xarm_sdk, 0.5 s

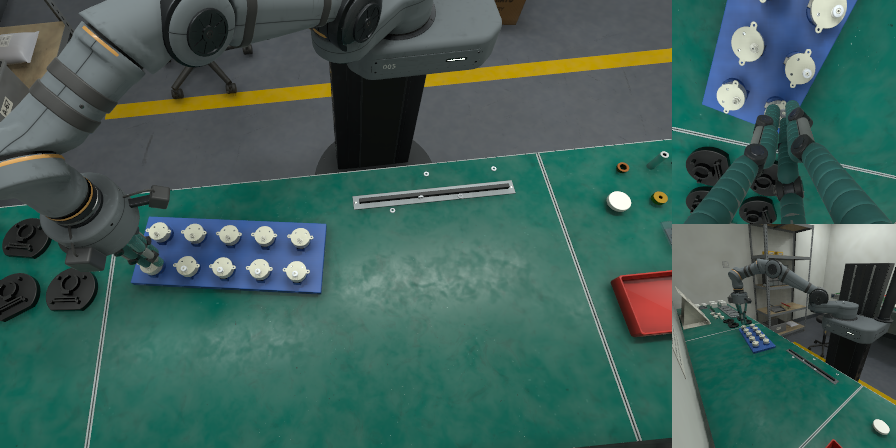R 483 -479 882, -1 1 -100, 54 84 0, 9. Base. Camera 754 -163 1528, -42 0 -91, 10 99 -4
arm.set_servo_cartesian([482.6, -479.2, 881.7, 179.7, -0.7, 147.5])
arm.set_gripper_position(59)
base.move(0.0, 0.0, 0.0)

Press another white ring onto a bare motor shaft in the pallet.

arm.set_servo_cartesian([486.8, -500.2, 868.9, 180.0, 0.0, 147.5])
arm.set_gripper_position(43)
